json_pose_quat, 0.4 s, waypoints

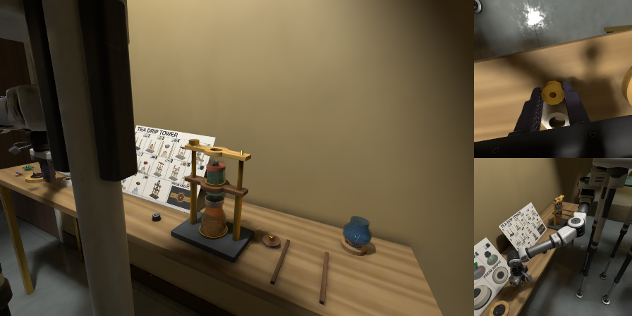R 527 596 52, 0 0 -100, 10 99 0, 29. Base. Camera -72 -369 432, 92 26 -28, 29 -96 6
{"arm": {"position": [0.527, 0.596, 0.052], "rotation": [0.001, -0.053, -0.999, 0.000], "gripper": 0.029}, "base": [0.000, 0.000, 0.000]}

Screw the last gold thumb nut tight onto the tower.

{"arm": {"position": [0.527, 0.570, 0.132], "rotation": [0.001, -0.053, -0.999, 0.001], "gripper": 0.016}}
